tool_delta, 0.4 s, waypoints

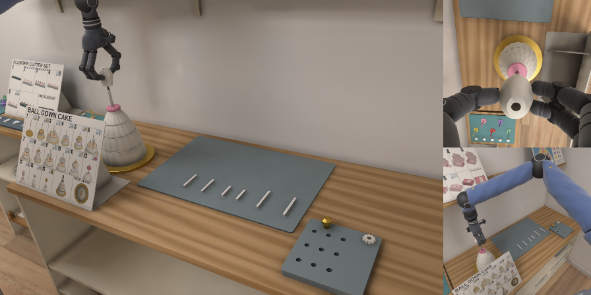R -466 440 1392, 0 100 2, -52 1 -85, 40, tips 0 -34 159, 15 28 160, -15 28 160. Base. Camera 788, -5 49 87, 100 10 0

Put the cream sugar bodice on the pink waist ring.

R498501507500500500485t500503498i500497499m500497499
